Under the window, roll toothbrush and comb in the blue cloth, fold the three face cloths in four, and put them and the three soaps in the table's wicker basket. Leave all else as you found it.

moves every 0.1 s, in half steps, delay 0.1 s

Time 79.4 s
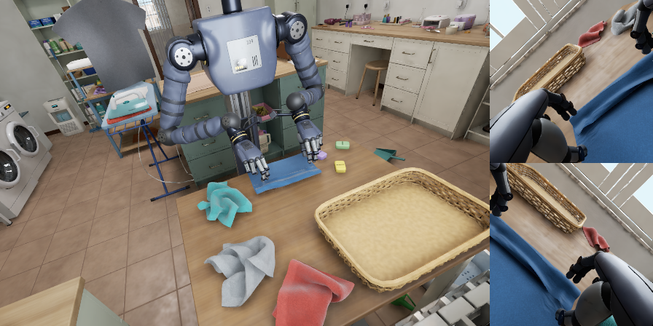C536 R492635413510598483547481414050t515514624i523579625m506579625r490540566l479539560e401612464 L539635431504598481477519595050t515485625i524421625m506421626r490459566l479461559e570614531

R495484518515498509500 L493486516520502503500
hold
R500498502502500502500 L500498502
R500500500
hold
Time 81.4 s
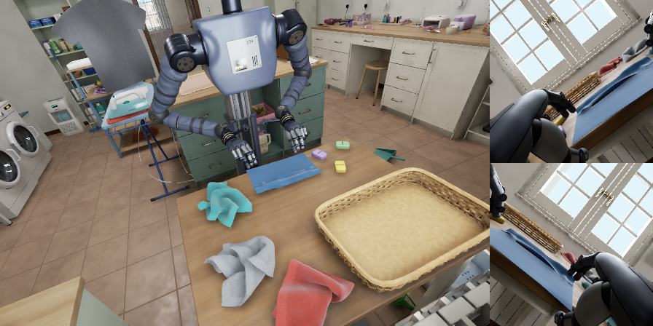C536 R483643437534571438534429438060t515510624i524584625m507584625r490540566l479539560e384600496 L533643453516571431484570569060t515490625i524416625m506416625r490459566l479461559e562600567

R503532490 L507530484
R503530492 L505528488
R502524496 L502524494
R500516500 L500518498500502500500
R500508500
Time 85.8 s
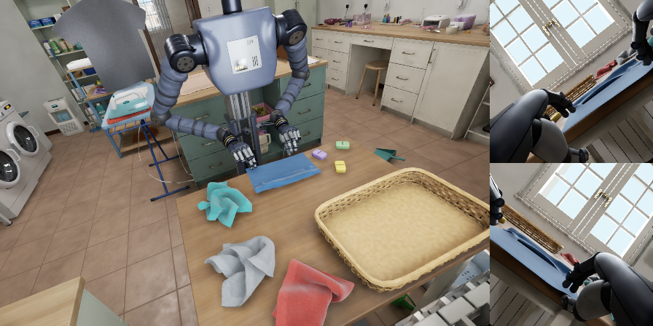C536 R485645436534571438534429438008t515535624i524558625m506557625r490540566l478539560e385601496 L527646457516571431484571569060t515490625i524416625m506415625r490459566l479461559e559600569

Rt500505500i500495500m500495500
Rt500505500i500496500m500495500
Rt500504500i500495500m500495500l501500500
Rt500505500i500495500m500495500
Rt500506500i500494499m500494500
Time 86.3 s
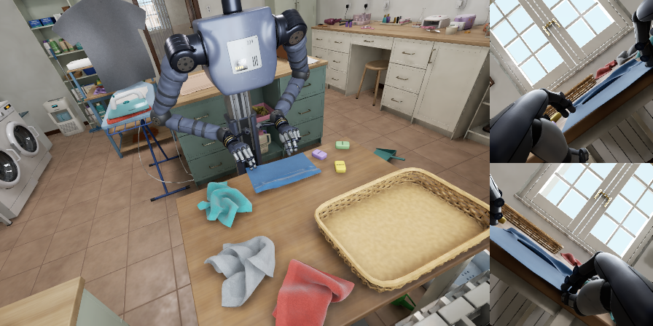C536 R485645436534571438534429438000t515539625i524552626m507551626r490540566l479539560e385601496 L527646457516571431484571569060t515490625i524416625m506415625r490459566l479461559e559600569

Rt500507499
R496500502t500507498i498496499m499495498
R492500505t502518493i497492497m498490494r500500498l500500498
R488498507t503528489i495488495m497485492r500500497
R485498509t503530487i495486494m498484491l501500497
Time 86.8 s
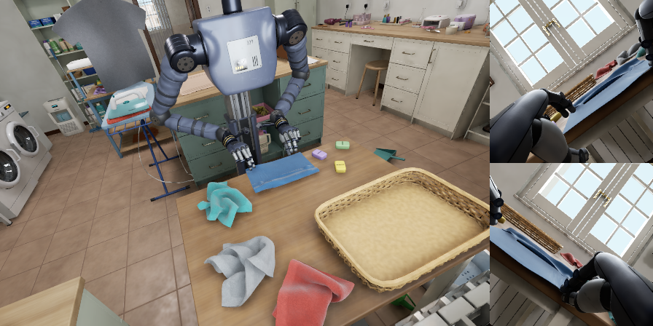C536 R483644436534571438534429438000t515541625i523548625m507549627r490540565l479539558e383600496 L527646457516571431484571569060t515490625i524416625m506415625r490459566l479461559e559600569

R485498509r500500497 L500500500
R487498509r500500497l501501497
R488500507i494490495r500500497
R485500509r500500497l500500498
R488498507r500500497l500500498
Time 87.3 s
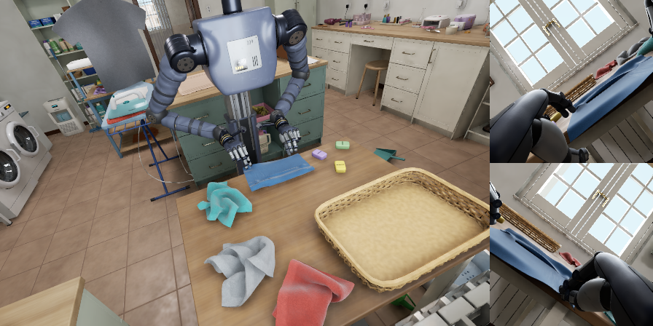C536 R479644439534571438534429438000t516542625i526547625m506548626r490540560l479540554e380597496 L527646457516571431484571569060t515490625i524416625m506415625r490459566l479461559e559600569

Rt502528487l500500498
Rr500501497l500501498
hold
Rl500501499
Rr499501499l500501499
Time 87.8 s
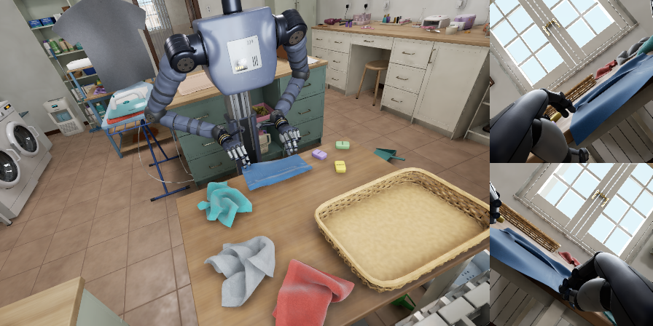C536 R479644439534571438534429438000t516543625i527548625m506548626r490541557l479541552e380597496 L527646457516571431484571569060t515490625i524416625m506415625r490459566l479461559e559600569

Lt500503500i500497500m500497500
Rr499502499 L500506494498500500500t500504500i500496500
L501512484494500500500t500503500i500497500
L501516478494500500500t500506500i500495500m500495500
L501516478494500498500
L504510472
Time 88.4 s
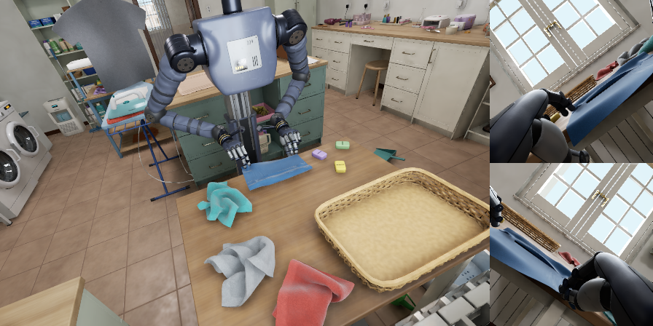C536 R479644439534571438534429438000t516543625i527548625m506548626r490543556l478542551e380597496 L527649453516568429485573567071t515496625i524410625m506411626r490459566l479461559e559604564

L508502466498500500500
L512498463
L512496463t500499500i500503500m500502500
L505490482t500497500i500505500m500505500
L498482506t500494500i500506500m500507500
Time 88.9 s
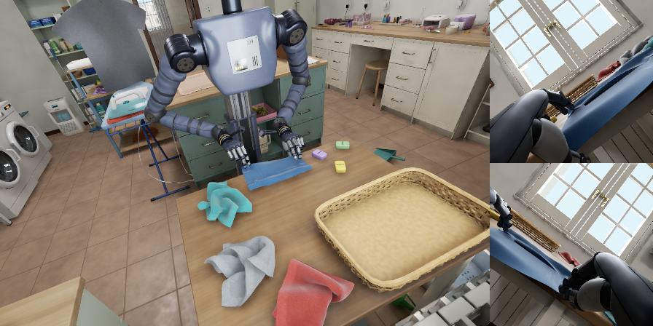C536 R479644439534571438534429438000t516543625i527548625m506548626r490543556l478542551e380597496 L530649444517567428485574565073t515498625i524410625m506410625r490459566l479461559e558607560

L495480522t500490500i500506500
L493482522t500490500i500508500m500507500
L493486520t500491500i500511500m500511500
L495486518t500491500i500507500m500507500
L495490516t500491500i500507500m500511500
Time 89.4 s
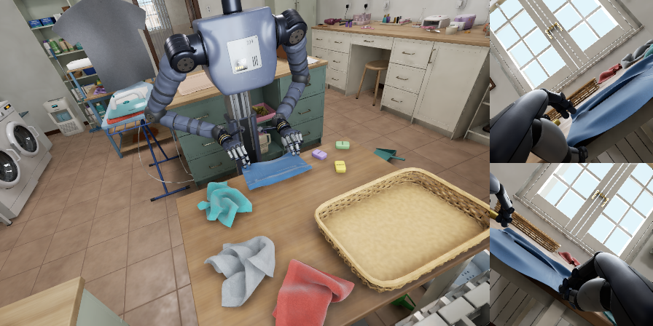C536 R479644439534571438534429438000t517543625i527548625m506548626r490543556l478542551e380597496 L528644449517567428485574565048t515485625i524423625m506422626r490459566l479461559e559604564

L495492514t500490500i500507500
L497494512t500490500i500511500m500511500
L497494512t500495499i499503500m500503499
L497496508i500501500m500502500
Lt500496499i500502500m500503499
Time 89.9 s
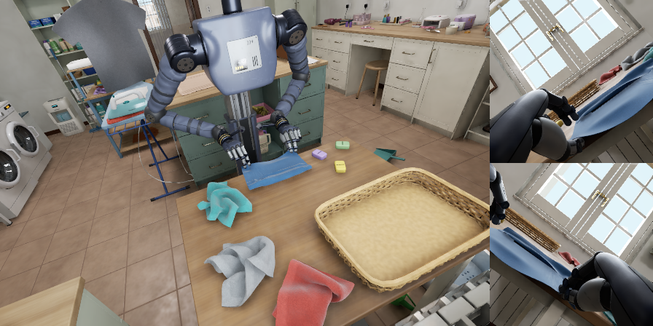C536 R479644439534571438534429438000t517543625i527548625m506548626r490543556l478542551e380597496 L527642453516567428485574565025t515473624i524432625m506433625r490459566l479461559e559602566

Lt501486497i499508499m500508498r500500498l500499498
L500500500t500501500i500501500m500501500r500500501l500500501
Lt500494498i499504499m500504499r500500499l500500499
Lt501488496i499507498m500507498r500500497l500499498
Lt502481494i499510497m500510496r500500497l501500497
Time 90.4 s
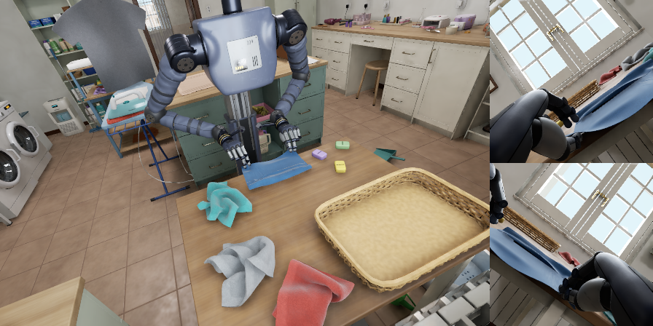C536 R479644439534571438534429438000t517543625i527548625m506548626r490543556l478542551e380597496 L527642453517567428485574565014t515466623i523437625m506438624r490459565l479461559e559602566

Lt499508503i501497501m500495502r500500502l500500502
Lr500500502l500501503
Lt498516504i501493502m500491503r500500502l500500502
Lt500506501m500497501r500500501l500500501
Li500499500
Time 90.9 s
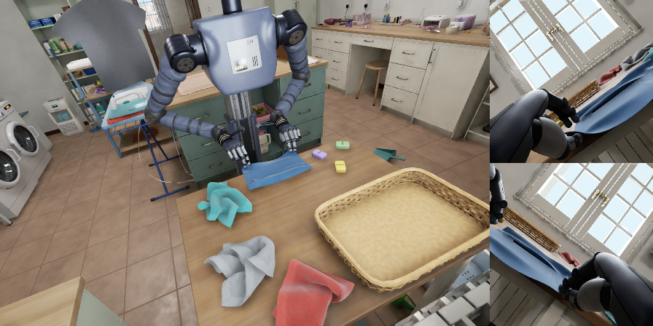C536 R479644439534571438534429438000t517543625i527548625m506548626r490543556l478542551e380597496 L527642453517567428485574565021t515471624i524436625m506435625r490460565l479461559e559602566

hold
Lt500499500
Lt500494500i500505500m500506500
L500504502
L498506504t500495500i500505500m500506499
L498508504t500495500i500505500m500506499
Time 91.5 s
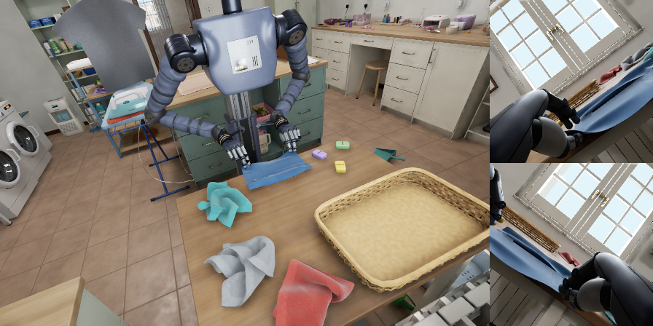C536 R479644439534571438534429438000t517543625i527548625m506548626r490543556l478542551e380597496 L527643453517567428485574565011t515466624i524440625m506441626r490460566l478461560e559602566

L498506504t500495500i500505500m500506500
L500504502t500495500i500505500
Lt500495500i500505500m500505500
Lt500495500i500505500m500506500
Lt500494500i500506500
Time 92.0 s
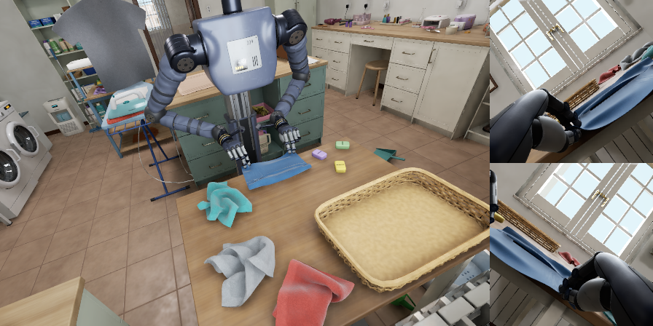C536 R479644439534571438534429438000t517543625i527548625m506548626r490543556l478542551e380597496 L527644454517567428485574565000t515460625i524447626m506448626r490460566l478461560e559602566

Lt500493499i500506498m500506499
Lt500494498i499504499m500504498
Lt501484494i497508497m499509495r500500498l501500498
Lt503473490i496511496m498513493r500500497l501500497
R500498500 L500498500t504468487i495514494m498515492
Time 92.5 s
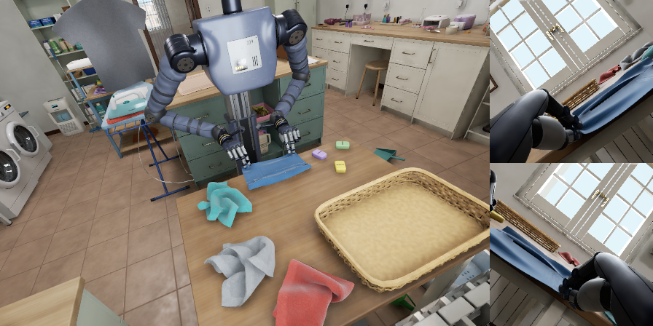C536 R479644439534571438534429438000t517543625i527548625m506548626r490543556l478542551e380597496 L527644454517567428485574565000t514460626i524450626m507450626r490460564l479461558e559602566

R503476492508500505500 L500488496506500500500r500500497l501500497
R507452482515500509500 L503476490514500503500r500500497
R510438475523500514500 L505470488518500505500t506470487i500517493m499514492l501500498e467490522
R512438473527500516500 L505466488520500505500r500500497l500500498e459490521
R514440467527500516500 L507458482524498506500l500500498e457498511
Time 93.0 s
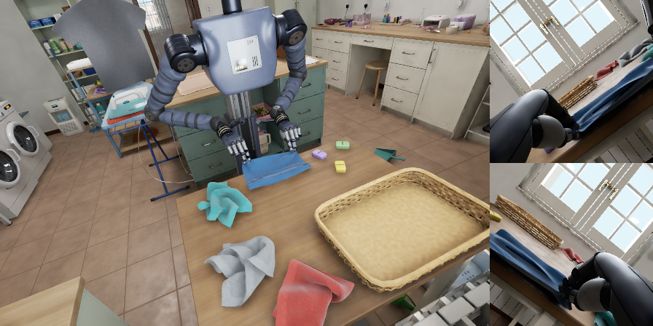C536 R480632435527582450539443428000t517544625i527549625m505546626r490543556l478542551e380596498 L527638452514576436483565574000t512460626i517448626m507451626r491460560l480461555e553600570

R514448465527500514500 L512450475528498506500r500499497l500500498
R512470477519498509500 L512448467532500506500l500499498
R507490492 L510454465532502506500r499499498
L503472480522504505500
Lr499499499l500499499
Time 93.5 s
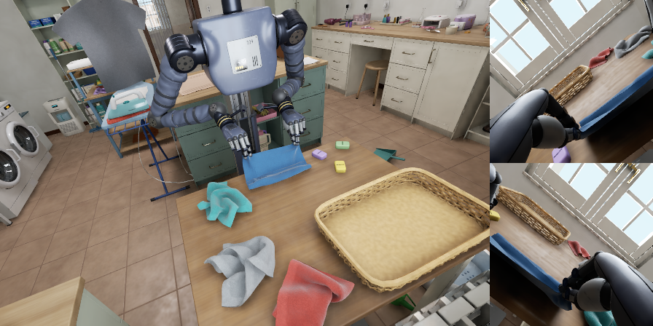C536 R482625430521590462543456421000t517545624i527549625m505546626r490543556l478542551e383601491 L530627445510590457480544587000t514460626i517449626m507451627r490459557l479460552e552607561

hold
Lr500499499l500499499
L500500498r500499499l500499499
hold
hold
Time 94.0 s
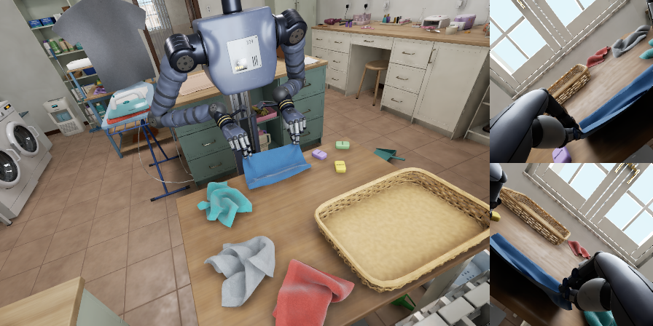C536 R482626430522590462543456421000t517545624i527549625m505546626r490543556l478542551e383601491 L530627445509590457480544588000t514460626i517449626m507451626r490458556l478458551e552607561

Lr500499500
Li502515494
hold
hold
hold
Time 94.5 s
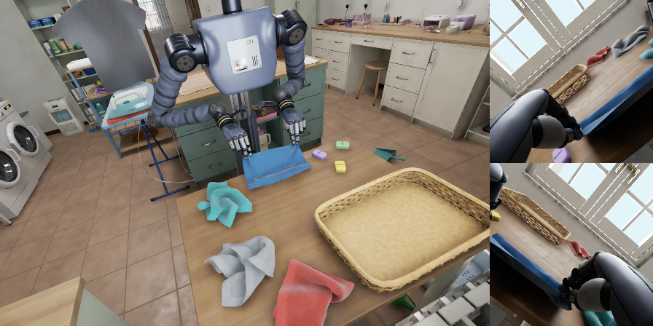C536 R482626430522590462543456421000t517545624i527549625m505546626r490543556l478542551e383601491 L530627445510590457480544588000t515461626i519450625m507453626r490457556l478458551e552607561

hold
hold
hold
hold
hold
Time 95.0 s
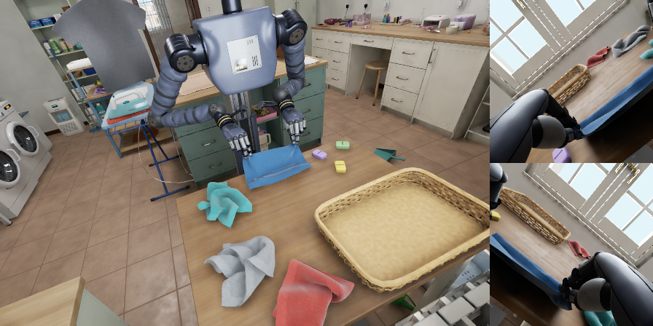C536 R482626430522590462543456421000t517545624i527549625m505546626r490543556l478542551e383601491 L530627445510590457480544588000t516461626i520450625m507453626r490457556l478458551e552607561

hold
hold
hold
hold
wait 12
Re497500486
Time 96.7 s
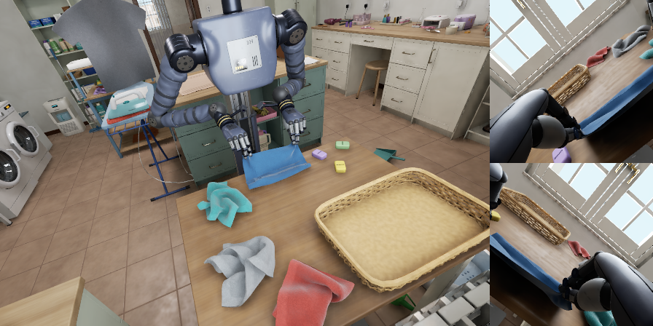C536 R482626430522590462543456421000t517545624i527549625m505546626r490543556l478542551e383601491 L530627445509590457480544588000t516460626i520450625m507453625r490457556l478458551e552607561

Re490498461
Re486496443
Re488494439
R500500498e490492437
R507490478500492502500e491488417 L505490486500506500500
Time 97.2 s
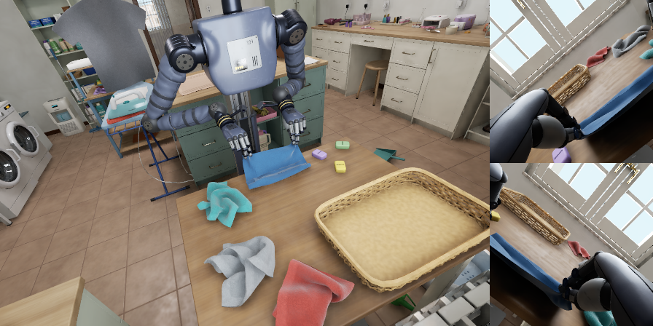C536 R482625430522590461543456421000t517545624i527549625m505546626r490543556l478542551e381600477 L530627445510590457480544588000t516460626i520450625m507453625r490457556l478458551e552607561

R515480451502482502500e494484405 L512478467500516500500
R522476435508486505500e512496411 L521472449508514501500
R524474433515494509500 L524474441518506501500
R524474435521498513500 L522476441526500504500
R524482439525500518500 L520484441530500506500
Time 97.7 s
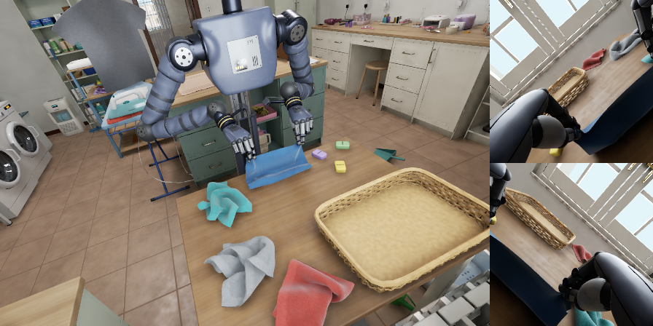C536 R488620415519594472552466422000t516545624i527549625m505546626r490543556l478542551e386600454 L534621433505594467486534593000t516460626i520450625m507453625r490457556l478458551e561615539

R524494439527500520500 L520494439532500506500
R526504440529500518500 L522504437534500504500
R526516440529500518500 L524514441534500504500
R524524443527500518500 L522522445532500504500
R521532449527500518500 L517530451532500506500e509488416
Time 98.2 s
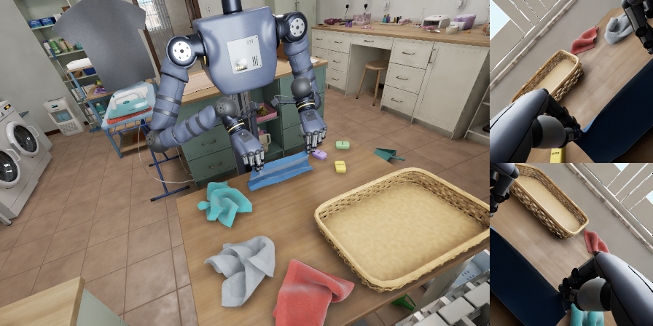C536 R493622400501600497556497417000t516545624i527549625m505546626r490543556l478542551e404602436 L540624418501600497486504599000t516460626i520450625m507453626r490457556l478458551e561618508

R519540453527500518500 L515536455532500506500e529478424
R519548457527500518500 L515544461532500504500e526476434
R516552465527500518500 L514548467532500504500e518478441
R512552475527500518500 L508548476532500506500e517478447
R507548482527500518500 L505544484532500504500e521474451
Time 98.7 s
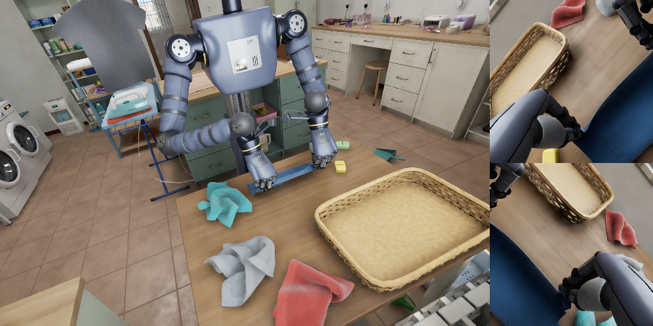C536 R497635391484596523554527420000t516545624i527549625m505546626r490543556l478542551e418601427 L543635410496596527486473595000t516460626i520450626m507453626r490457556l478458551e567612490

R503542492523500516500 L503538492528500504500e521474459
R500536500519500513500 L500534500524500504500e510482471
R500522504511500509500 L500522504514500503500
hold
R498500502500500500500 L498500500500500500500
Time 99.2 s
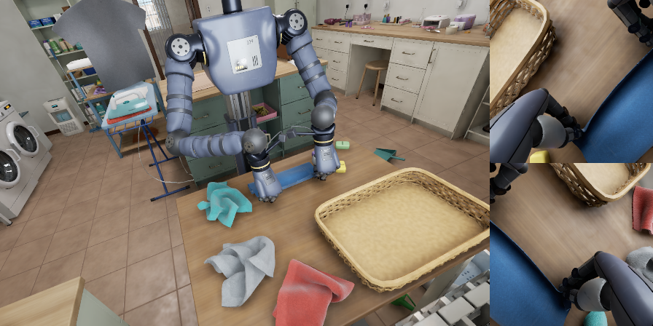C536 R497642390475590536550544426000t516546624i527549625m505546626r490543556l478542551e425600424 L543642410494590543487456589000t516460626i520450626m507453626r490457556l478458551e569608484

hold
hold
R503500492502500502500 L505500492502500500500
R505502486504500502500 L507500486506500500500e511486481
R507502482506500502500 L509500485506500500500e516482475
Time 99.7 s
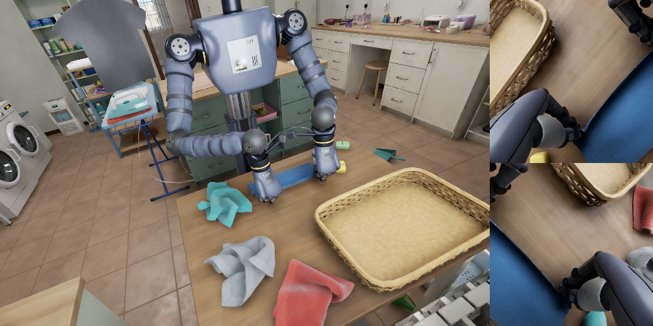C536 R498642389474589537550545426000t516546624i527549625m505546626r490543556l478542551e426600424 L544642408494589545487455588000t516460626i520450626m507453626r490457556l478458551e569606482

R505502482506500504500 L509502485506500500500e514482477
R505500484506500504500 L507502484506500502500
R503502486 L507502484506500502500
R503500490502500502500 L505502490
hold
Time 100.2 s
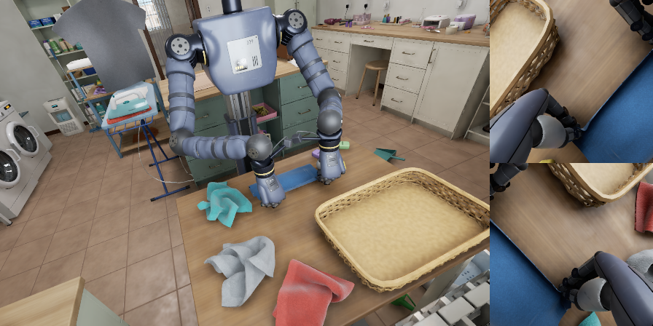C536 R499643385472587541548550428000t516546624i527549625m505546626r490543556l478542551e430598421 L546643404493587549488450586000t516460626i520450626m507453626r490457556l478458551e571603477

hold
hold
hold
R498498496 L502496498
R499494492t501519491i493489496m499491494r500500501l500500501 L506492494t501475489i501513495m498509494r500501501l500501501
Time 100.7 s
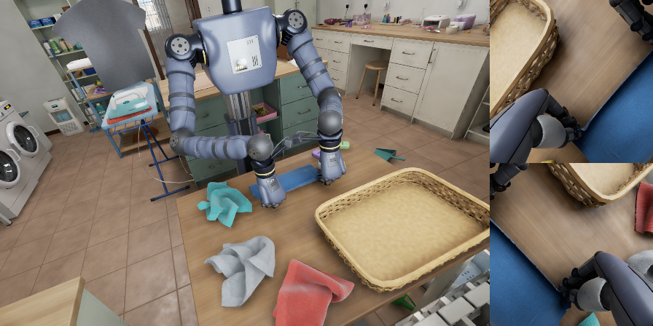C536 R499643385472587541548550428000t516546624i527549625m505546626r490543556l478542551e431598421 L546642404493587549488450586000t516460626i520450626m507453626r490457556l478458551e571603476

R501492490t500503497i496500499m501503498r500499504l500499503 L509492491t500492496i503503498m499497498r500502504l501501503
R503492488t498486500i498512500m500517500r500498509l501498507 L509492489t498508498i502493499m500483500r500501506l501502507e513486487
R507494478t496483500i499514500m499517500 L509494479t497511499i501486500m501482502r500502508l501501505e517476479
R510496469t497482501i499514499m498517500 L514498469t498513499i500483499m502482502l500501503e510474473
R514500463t499492501i499506500m499506500r500500502l500500502 L514500463t499508500i500489500m501493501l500500502
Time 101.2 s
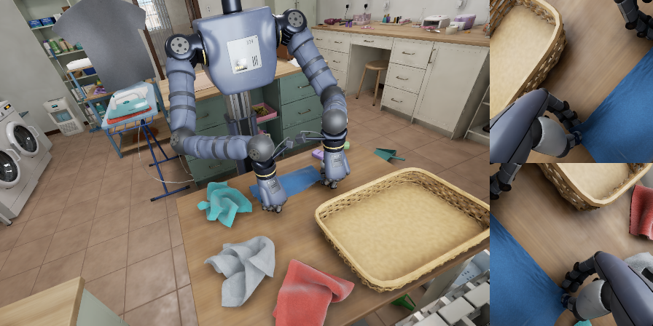C536 R500641380471586541548550428018t515531624i525564626m507564625r490541565l479540558e433595419 L549641399493587549488450586016t515469624i524438625m506438625r490460564l479460557e573599472

R514498463498500498500t500497501i499502500 L512498465t500502500i499497500r500500502
R509486479492500493500t500499500i500501500m501500500 L505486478490500497500t500502500i500499500m500499500l500500502
R504472494485500489500t500497500i500503500m501503500 L501472492480500497500t500504500i500497500m500496500
R502466504481500487500i500503500 L498466502476500496500
R502468506481500489500 L498466502478500497500
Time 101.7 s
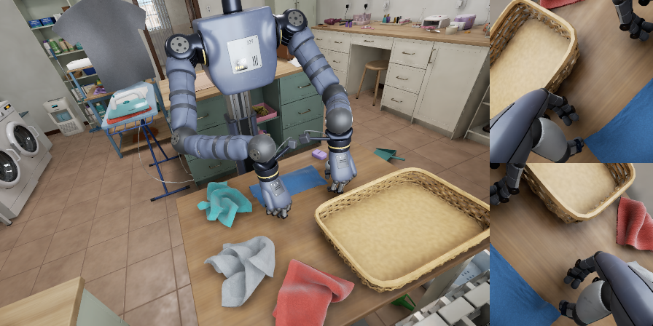C536 R503637375478592533551540424028t515526624i524568625m507568625r490541566l478540559e432595418 L550636394495592539487460591029t515475624i524432625m507431625r490460566l478461559e575598472

R500482502488500493500 L498482502486500497500i500499500
hold
hold
hold
hold
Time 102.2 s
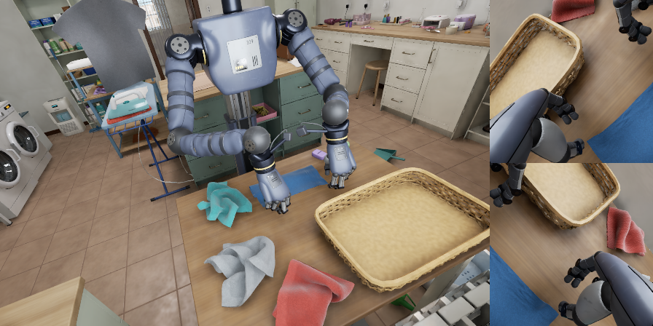C536 R503635375480594529553535422029t515525625i524569626m507569625r490541566l478540559e430595418 L550634394496594534487466593031t515476624i524431625m507430626r490460566l478461559e576599474

L498498502
R500498500
R500498500
hold
hold
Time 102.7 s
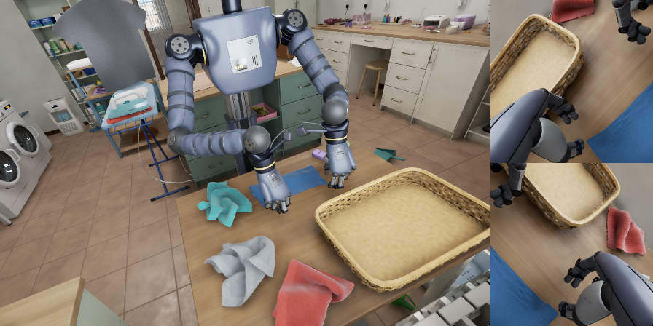C536 R503634375480594529553535422029t515525625i524569626m507569625r490541566l478540559e430595418 L550634394496594534487466593031t515476624i524431625m507430626r490460566l478461559e576599474

R476482498492496495500t500498500i500502500m500502500 L477486521490492499500t500505500i500495500m500496500
R452466497487492489500t500496500i500503500m500503500e431496506 L451474539480484497500
R438458498485490487500i500503500m500503500 L439470550478480495500t500512500i500488500m500488500
R438460498485488489500t501497500i500503500m500503500 L437472550478482495500t500503500i500497500m500496500
R440462496487488489500t501497500i500503500m500503500 L439486540482486495500t500509500i500491500m499491500
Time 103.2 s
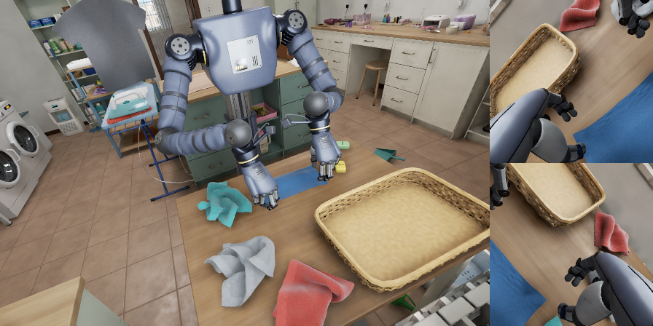C536 R491626374486598517560522423036t515521624i524572626m507572625r490541566l478540559e415594420 L538628403495598518474482595049t514485624i524421625m507421626r490460566l478461559e573605482

R442462496487490489500i500502500 L442502528488490497500t501503500i500498500m499498500
R442468502489492489500 L440508524490492497500t500511500i500489500m500490500
R439474508491492491500 L438508526488494495500t500502500i500498500m500498500
R435476512493492491500 L436508528488494495500t500509500i500491500m500491500
R437476512493492491500 L442508524490492495500
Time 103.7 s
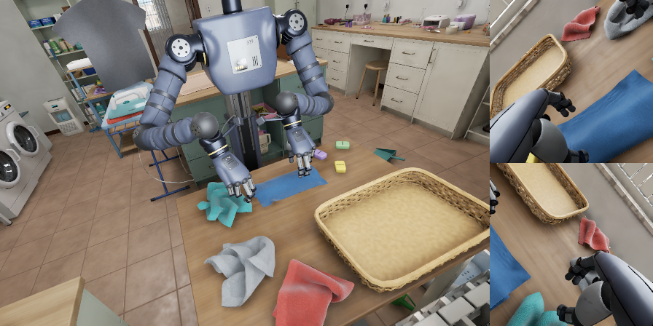C536 R476618374495600506568508427040t515519624i524574626m507575625r490541566l478540559e394589427 L522630410498600506466494594064t515492624i524414625m506414626r490460566l478461559e564611486

R437478510493492491500 L463504516494496498500
R441480508493492491500 Le498500498
R466486506 L500502500500500500500
R490494503
R500500500500500500500
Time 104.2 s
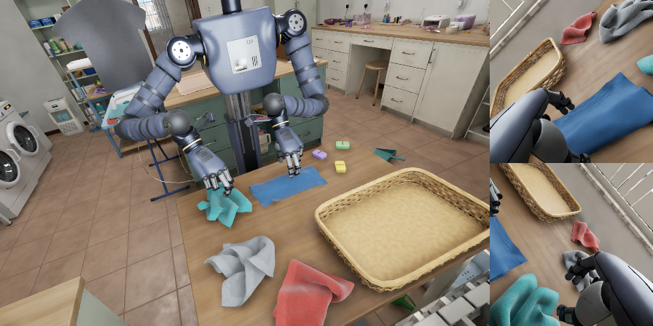C536 R464614376500600500572500431040t515519624i524574626m507575625r490541566l478540559e381583434 L517630411499600503464497593075t515498624i524408625m506408626r490460566l478461559e562612486

hold
hold
L494514502498500500500t500498500
L490528501496502500500t500493500i500503500m500503499r500500499l501500500
L488536501496502498500t500497500m500503500r500500499l501500501
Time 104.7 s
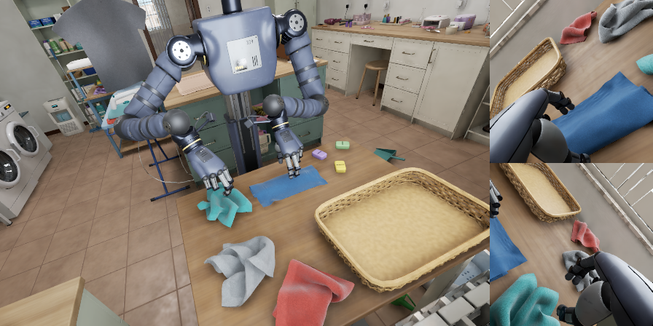C536 R464614376500600500572500431040t515519624i524574626m507575625r490541566l478540559e381583434 L516633411499600502464498593072t515496624i524409625m506409625r490460566l478461559e562612488

L488534501496502498500t500492500i500504500m500504499l501500500
L492528501t500501500i500501500m500501500r500500501
L498520500
L502518500
L502518500
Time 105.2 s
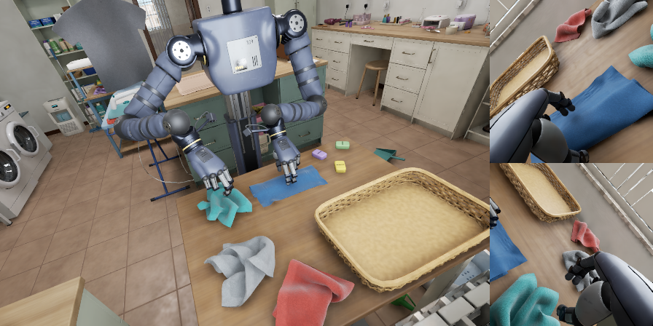C536 R464614376500600500572500430040t515519624i524574626m507575625r490541566l478540559e381583434 L515640411501600500465500594067t515494624i524412625m506412625r490460566l479461559e561613491

L500518502
L500516500
L500510500
hold
hold
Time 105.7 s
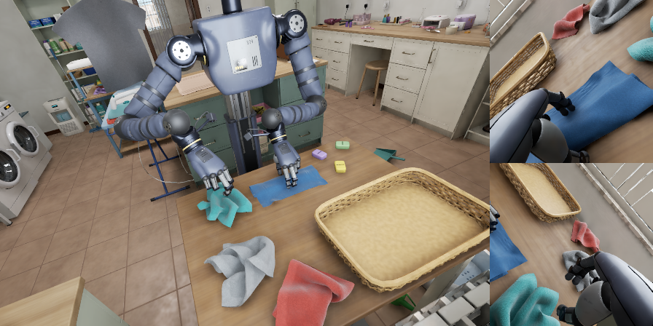C536 R464614376500600500572500430040t515519624i524574626m507575625r490541566l478540559e381583434 L515644411500600500465500594068t515494624i524412625m506412625r490460566l479461559e561614492

Lt500496500i500504500m500504500
Li500502500m500502500r500500499
Lt501488500i500505500m500505500r500500497l500500498
Lt500498500i500501500m500501500r500500499l500501500
Lt500492500i500505500m500505500r500500499l500500499
Lt500499500i500503500m500503500r500500502l500500502
Lt500497500i500509500m500509500r500500501l500500501
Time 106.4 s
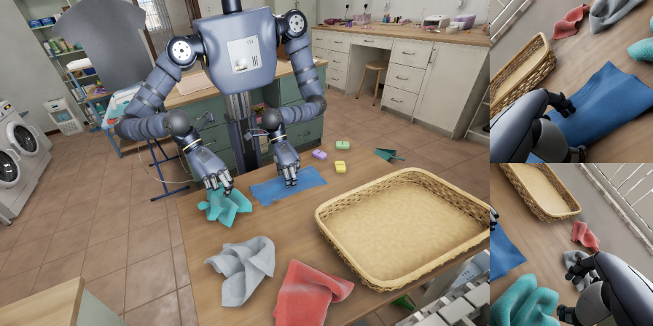C536 R464614376500600500572500430040t515519624i524574626m507575625r490541566l478540559e381583434 L515644411500600500465500594053t515485624i524417625m506417625r490460565l479461558e561614492

Lt500497500i500505500m500505500
Lt500492500i500508500m500508500
Lt500491500
Li500509500m500508500
Lt500497500i500502500m500503500
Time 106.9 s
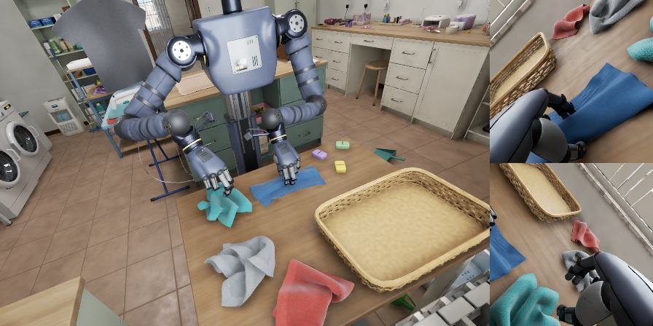C536 R464614376500600500572500430040t515519624i524574626m507575625r490541566l478540559e381583434 L515644411500600500465500594040t515480625i524426626m506425626r490460566l479461559e561614492

Lt500491498i499505499m500505499r500500499l500500499
Lt500490498i499506499m500505498r500500498l500499498
Lr500500497
Li500505499l500499498
Lr500499498
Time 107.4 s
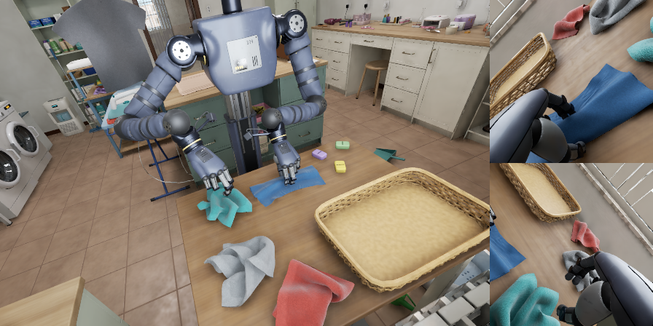C536 R464614376500600500572500430040t515519624i524574626m507575625r490541566l478540559e381583434 L515643411500600500465500594033t515478624i523430625m506429625r490460564l478460558e561614492

Lt501493499i500504499m500503500
Lt501492499r500499498l501500499
Lt501491498l501500498
Li500504499m500504499
Lt501494499i500503500m500503500
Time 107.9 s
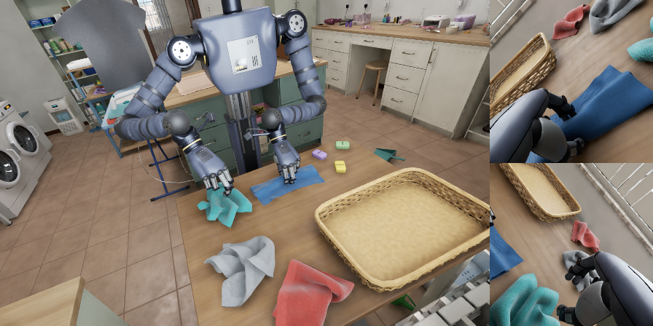C536 R464614376500600500572500430040t515519624i524574626m507575625r490541566l478540559e381583434 L515643411500600500465500594030t515475624i524431625m506430625r490459561l479460555e561614492

Lm500503499
Ll500500501
Lt500494499i499503499m500503499r500500501
hold
hold
